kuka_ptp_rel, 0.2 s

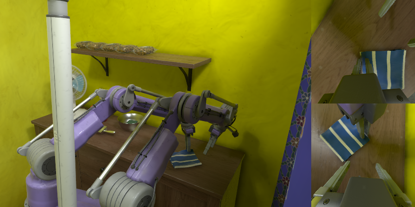R joints 6 53 109 18 87 -95, 657 -176 865, 1 31 -95, 100 -4 0, 80. L joints -18 59 110 2 80 -27, 657 -58 827, 8 -8 -99, -71 -71 0, 13. Torso joints 327. Camera -427 -512 1508, 80 50 -34, 53 -85 2

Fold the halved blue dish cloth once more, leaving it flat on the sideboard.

L: PTP_REL {A1 1.28, A2 -5.85, A3 2.15, A4 2.71, A5 -4.07, A6 -1.87}
L: GRIP(15.6)
